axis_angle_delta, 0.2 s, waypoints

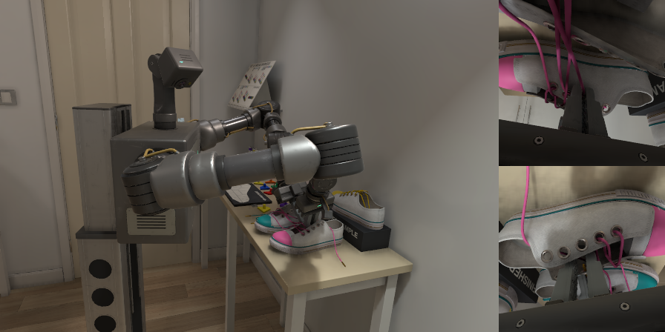R 498 25 81, 2 42 -91, -93 -33 -18, 12. L 484 62 80, 34 -52 -79, 92 34 18, 3. Base. Camera 228 -906 507, 7 97 -25, 100 -6 4

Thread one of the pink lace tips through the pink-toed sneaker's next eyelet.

right position: 0.0 0.0 0.0; gripper: 0.0
left position: 0.0 0.0 0.0; gripper: 1.8
base: 0.0 0.0 0.0
